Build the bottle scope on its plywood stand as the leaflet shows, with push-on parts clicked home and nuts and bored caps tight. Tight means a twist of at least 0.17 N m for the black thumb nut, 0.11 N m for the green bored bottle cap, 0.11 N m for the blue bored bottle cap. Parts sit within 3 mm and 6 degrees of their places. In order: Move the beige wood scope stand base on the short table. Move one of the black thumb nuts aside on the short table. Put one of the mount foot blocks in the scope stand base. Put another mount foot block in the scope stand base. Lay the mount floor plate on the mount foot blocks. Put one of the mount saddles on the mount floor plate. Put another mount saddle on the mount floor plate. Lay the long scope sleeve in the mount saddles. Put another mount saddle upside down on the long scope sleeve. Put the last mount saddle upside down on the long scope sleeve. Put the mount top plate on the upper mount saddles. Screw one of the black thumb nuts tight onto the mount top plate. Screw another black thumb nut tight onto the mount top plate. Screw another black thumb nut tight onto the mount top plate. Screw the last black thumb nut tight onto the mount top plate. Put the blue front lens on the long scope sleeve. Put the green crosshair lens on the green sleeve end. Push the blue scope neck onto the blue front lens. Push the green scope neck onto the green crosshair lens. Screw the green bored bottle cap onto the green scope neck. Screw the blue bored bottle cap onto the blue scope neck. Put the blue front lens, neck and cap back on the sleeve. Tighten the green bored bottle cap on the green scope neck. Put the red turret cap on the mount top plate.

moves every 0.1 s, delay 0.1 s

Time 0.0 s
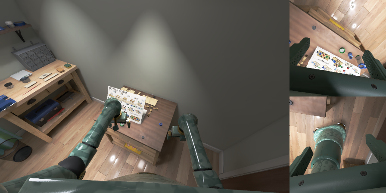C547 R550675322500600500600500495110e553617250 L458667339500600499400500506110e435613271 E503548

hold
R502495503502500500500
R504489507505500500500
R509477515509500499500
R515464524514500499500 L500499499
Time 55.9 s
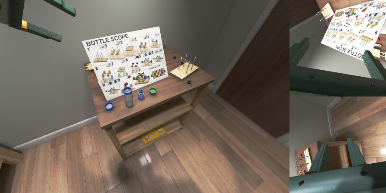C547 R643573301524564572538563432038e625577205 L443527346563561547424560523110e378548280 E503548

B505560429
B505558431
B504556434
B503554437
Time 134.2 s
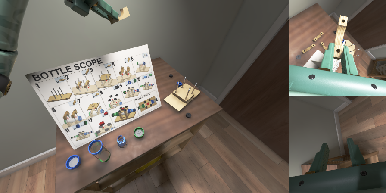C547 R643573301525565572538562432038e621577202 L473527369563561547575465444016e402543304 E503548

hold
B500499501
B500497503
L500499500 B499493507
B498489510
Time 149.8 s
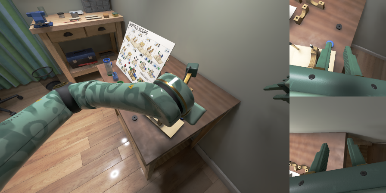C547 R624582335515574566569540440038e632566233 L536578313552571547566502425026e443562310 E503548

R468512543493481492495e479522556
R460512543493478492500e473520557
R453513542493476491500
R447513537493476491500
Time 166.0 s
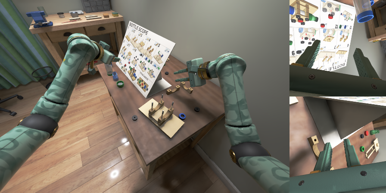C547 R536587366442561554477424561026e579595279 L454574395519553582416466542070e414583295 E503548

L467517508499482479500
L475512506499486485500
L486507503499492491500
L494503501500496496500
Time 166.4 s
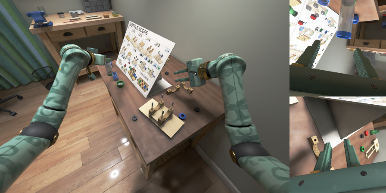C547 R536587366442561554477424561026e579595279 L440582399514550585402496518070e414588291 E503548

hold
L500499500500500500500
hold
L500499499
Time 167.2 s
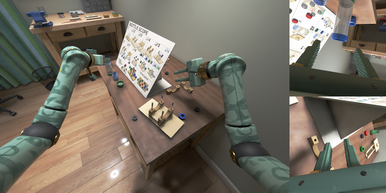C547 R536587366442561554477424561026e579595279 L438584401513550586401500515070e414588291 E503548

L502516525
L502513522
L502509516
L502507512
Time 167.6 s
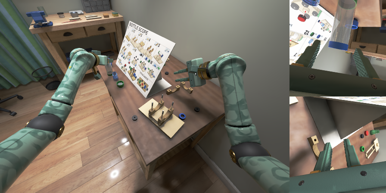C547 R536587366442561554477424561026e579595279 L439591412513550585401500515070e419583297 E503548

L502505509
L501503505
hold
hold
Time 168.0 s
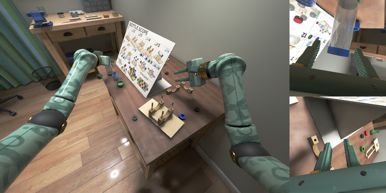C547 R536587366442561554477424561026e579595279 L440593415513550586401500515070e421582299 E503548

L500499499500500500460
L500499499500500500460
L500499499500500500460
hold
L500499500500500500460
L500499500501500500461
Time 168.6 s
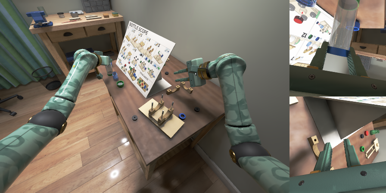C547 R536587366442561554477424561026e579595279 L440592415513550585401500515040e421581299 E503548

hold
L500495499500500500500
L500488499
L500480499
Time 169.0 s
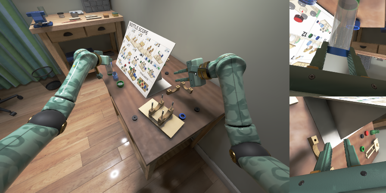C547 R536587366442561554477424561026e579595279 L440591415513550586401500515040e421582298 E503548

L500476499
L500478500
L500485500
L500492500
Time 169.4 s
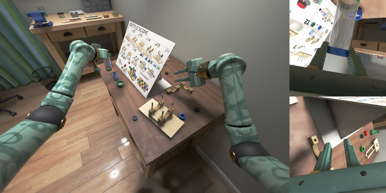C547 R536587366442561554477424561026e579595279 L440582415513550586401500515040e420579300 E503548

hold
L500499499
hold
L500498499
L500491499
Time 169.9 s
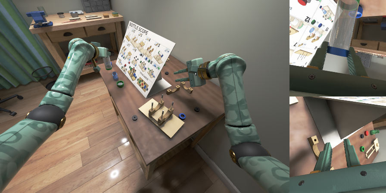C547 R536587366442561554477424561026e579595279 L440581415513550586401500515040e420578301 E503548

L500480499
L500466499
L500456499
L500462499
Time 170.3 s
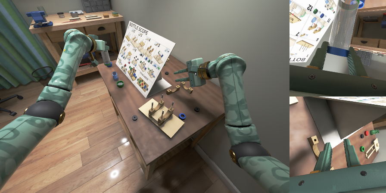C547 R536587366442561554477424561026e579595279 L440568415513550586401500515040e421572304 E503548

L500475500
L500488500
hold
hold
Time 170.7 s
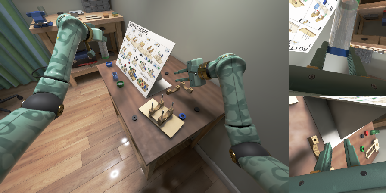C547 R536587366442561554477424561026e579595279 L440561415513550586401500515040e421569305 E503548

L500499499
B499499500
B493496498
B482489495
B470481492
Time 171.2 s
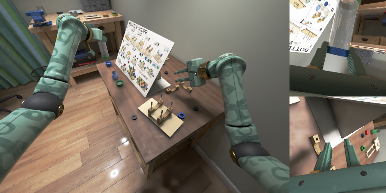C547 R536587366442561553476424561026e579595279 L440562415513550586401500515040e421568305 E503548

B461474491
B456470490
B456472488
B460475488
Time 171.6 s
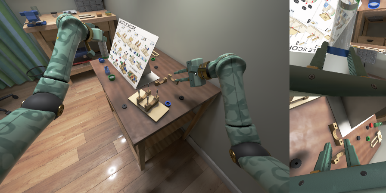C547 R536587366442561554477424561026e579595279 L440561415513550586401500515040e421569306 E503548

B467480490
B478487494
B490495497
hold
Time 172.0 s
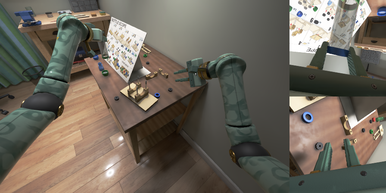C547 R536587366442561554477424561026e579596279 L440561415513550586401500515040e421569306 E503548

hold
hold
hold
hold
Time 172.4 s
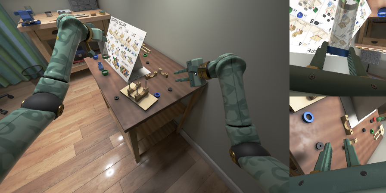C547 R536587366442561554477424561026e579595279 L440561415513550586401500515040e421569306 E503548

hold
Le494497500
L500498499e484492499
L500498499e477487499
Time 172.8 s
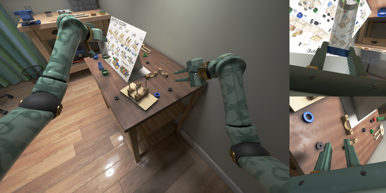C547 R536587366442561554477424561026e579595279 L440561415513550586401500515040e420568305 E503548

Le476484498
Le478482498
Le480481498
L500499499e482480498
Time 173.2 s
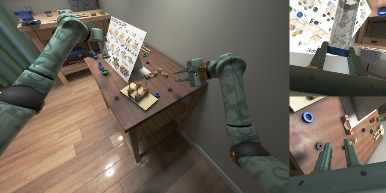C547 R536587366442561554477424561026e579595279 L440561415512550586401500514040e411562305 E503548

Le483478498
Le486478498
Le488478498
Le490477498
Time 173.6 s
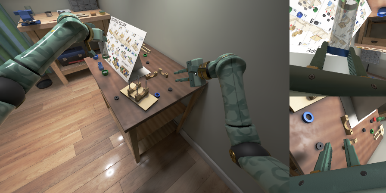C547 R536587366442561554477424561026e579596279 L440561415512550586401500514040e404553304 E503548

L500499499e492477498
Le494478499
hold
hold
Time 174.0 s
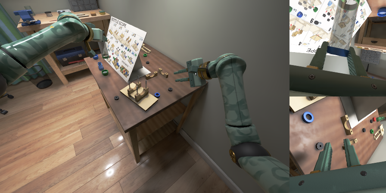C547 R536587366442561554477424561026e579595279 L440561415512550586401500514040e400542303 E503548

hold
hold
hold
L506498498499502504500
L514496495498504509500
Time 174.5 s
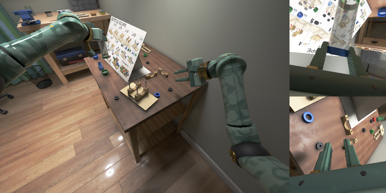C547 R536587366442561554477424561026e579595279 L440561415512550586401500514040e400542303 E503548

L527492491497507516500
L538489488495510523500e523480510
L544487485493511527500e532475512
L546486484493512529500e538476512
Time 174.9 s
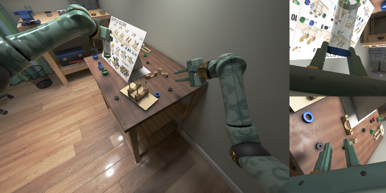C547 R536587366442561554477424561026e579595279 L453558411508558581408473528040e410534307 E503548

L545490483492514530500e540480510
L541494483491515529500e540482507
L537497482490515528500
L533499480490516527500
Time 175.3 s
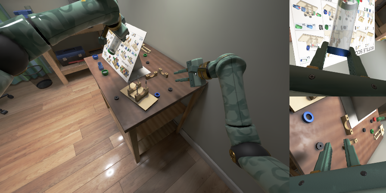C547 R536587366442561554477424561026e579595279 L472554404497569573436443551040e427526311 E503548

L530500477489517526500
L525501473488517525500
L521501468487518524500
L519502465485519524500
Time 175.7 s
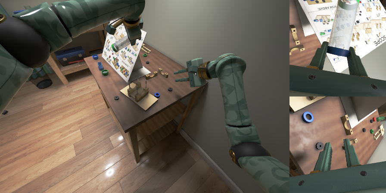C547 R536587366442561554477424561026e579595279 L484555393486577563477436573040e439523311 E503548

L516507463484520523500
L514514460484520521500
L513525457483520519500
L512534456482521518500
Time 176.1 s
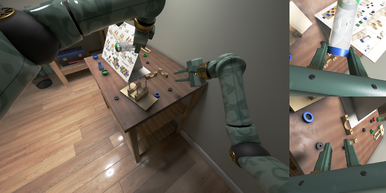C547 R536587366442561554477424561026e579595279 L491559376476583550522454586040e443522311 E503548

L512538455481521518500e509508501
L511537456482520517500e513507501
L509533462484517515500
L507529470487513511500
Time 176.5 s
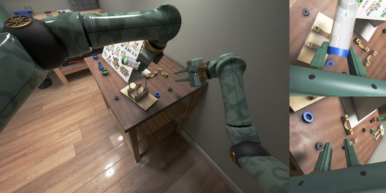C547 R536587366442561554477424561026e579595279 L496575358467587536557488581040e448526311 E503548

L503523483493507506500
L501518493
L500510498
L500503499500500500500
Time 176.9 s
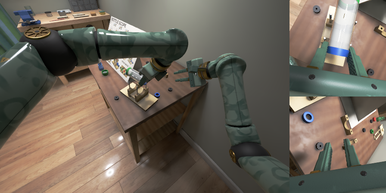C547 R536587366442561554477424561026e579595279 L497584351463587532565500576040e449529311 E503548

hold
hold
L499505500500502500500
L499511499500503500500
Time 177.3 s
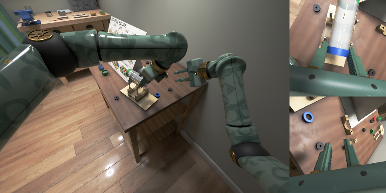C547 R536587366442561554477424561026e579595279 L497585351463587532565500576040e449530311 E503548

L499516499500502500500
L499519499500502500500
L500522500500501500500
L500523500
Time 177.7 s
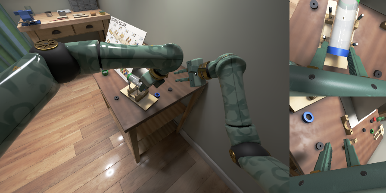C547 R536587366442561554477424561026e579595279 L497593351464587533568501573040e448535312 E503548

L500521499
L500517499
L500512499
L500508499500500500514
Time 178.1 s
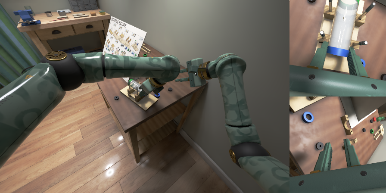C547 R536587366442561554477424561026e579595279 L497601351464587533568501573040e449541312 E503548

L500506499499500500512
hold
hold
hold
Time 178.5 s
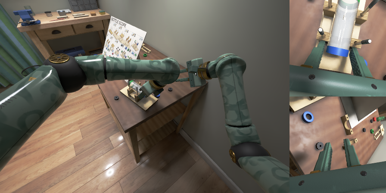C547 R536587366442561554477424561026e579595279 L497603351463587532568501573052e449542312 E503548

hold
hold
R497498494503501502500 L502492497
R492497486508503504500 L504483494
R485496475514507508500 L502473488499500499500
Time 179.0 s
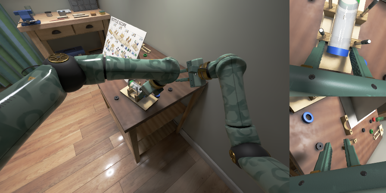C547 R536587365441559555478423560026e579597278 L497602351464587532568501573052e449541312 E503548

R480495466520509511500e471542444 L494466484498500497500
R478493461524510513500e458542430 L477463482496500495500
R478492460526511515500 L462463479494500493500
R480492460526512515500 L453467477492500492500
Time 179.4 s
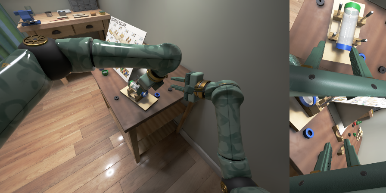C547 R528585352442533575497407538026e567612256 L494588345467590530568500573052e441531312 E503548

R482492461523511513500 L450475475491499492500
R487493469517509509500 L447487474490499491500
R492496480511506506500e485498464 L444496474489500490500e430511477
R495499490 L443501473489500490500
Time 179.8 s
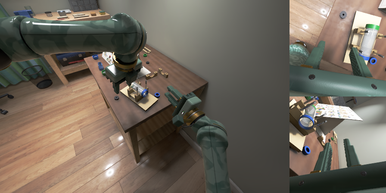C547 R521581337453496588518402505026e552618225 L473578335480596519568499573052e413525308 E503548

L443502473490500490500
L447501474491500492500
L450501475492500493500
L463501481494499495500
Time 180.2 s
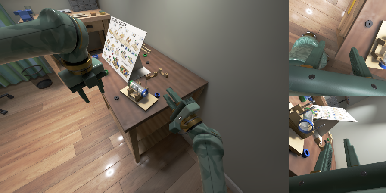C547 R520581334455491589520402501026e550617220 L449578323495600506568499573052e385531292 E503548

L477501488496499497500
L489501495
hold
hold
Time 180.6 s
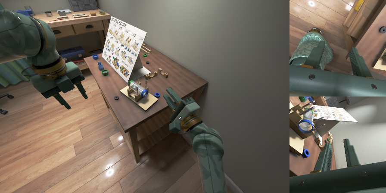C547 R520581334455491589520402501026e550617220 L437578318501600500568500573052e375534282 E503548

hold
L500499499
hold
R500499500e523501504
Re543502508
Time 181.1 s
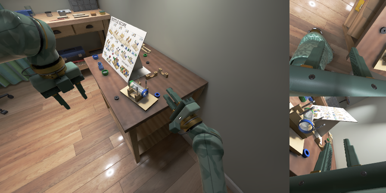C547 R520581334455491589520402501026e554618221 L437578318500600500568500573052e375534282 E503548

Re546500510
Re542497511
Re538495512
R500499499e535494513
